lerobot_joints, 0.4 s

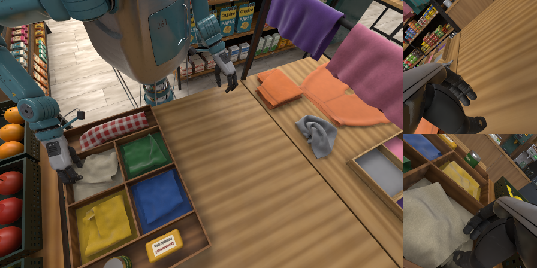R joints 105 148 -137 124 11 -27 64, 157 -558 784, 8 -7 -99, 76 -65 10, 32, tips 15 24 124, 21 70 125, 4 70 125. L joints 20 5 -50 127 -14 -96 34, 395 8 852, 9 -2 -100, -97 22 -9, 31, tips 15 -24 124, 21 -70 125, 4 -70 125. Torso joints 276. Base. Camera 602 -534 1379, -26 47 -85, 84 53 4
{"right_j1.pos": 105.1, "right_j2.pos": 147.9, "right_j3.pos": -137.3, "right_j4.pos": 123.9, "right_j5.pos": 11.1, "right_j6.pos": -26.6, "right_j7.pos": 64.4, "right_grip.pos": 33, "right_thumb_x.pos": 15.3, "right_thumb_y.pos": 23.7, "right_thumb_z.pos": 123.8, "right_index_x.pos": 20.8, "right_index_y.pos": 70.0, "right_index_z.pos": 125.0, "right_middle_x.pos": 3.8, "right_middle_y.pos": 70.5, "right_middle_z.pos": 125.1, "left_j1.pos": 20.1, "left_j2.pos": 5.0, "left_j3.pos": -49.7, "left_j4.pos": 126.8, "left_j5.pos": -13.7, "left_j6.pos": -96.1, "left_j7.pos": 33.8, "left_grip.pos": 32, "left_thumb_x.pos": 15.0, "left_thumb_y.pos": -23.8, "left_thumb_z.pos": 124.1, "left_index_x.pos": 21.0, "left_index_y.pos": -69.8, "left_index_z.pos": 125.4, "left_middle_x.pos": 4.1, "left_middle_y.pos": -69.6, "left_middle_z.pos": 125.2, "t1.pos": 275.5, "forward.pos": 0.0, "left.pos": 0.0, "turn_left.pos": 0.0}

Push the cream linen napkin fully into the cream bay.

{"right_j1.pos": 107.5, "right_j2.pos": 147.8, "right_j3.pos": -139.6, "right_j4.pos": 122.2, "right_j5.pos": 9.0, "right_j6.pos": -27.0, "right_j7.pos": 65.1, "right_grip.pos": 28, "right_thumb_x.pos": 15.3, "right_thumb_y.pos": 27.7, "right_thumb_z.pos": 123.3, "right_index_x.pos": 20.8, "right_index_y.pos": 67.6, "right_index_z.pos": 124.5, "right_middle_x.pos": 3.8, "right_middle_y.pos": 69.0, "right_middle_z.pos": 124.6, "left_j1.pos": 20.1, "left_j2.pos": 5.0, "left_j3.pos": -49.8, "left_j4.pos": 126.7, "left_j5.pos": -13.7, "left_j6.pos": -96.1, "left_j7.pos": 33.8, "left_grip.pos": 32, "left_thumb_x.pos": 14.7, "left_thumb_y.pos": -24.2, "left_thumb_z.pos": 124.1, "left_index_x.pos": 21.0, "left_index_y.pos": -70.2, "left_index_z.pos": 125.4, "left_middle_x.pos": 4.1, "left_middle_y.pos": -69.6, "left_middle_z.pos": 125.2, "t1.pos": 275.5, "forward.pos": 0.0, "left.pos": 0.0, "turn_left.pos": 0.0}
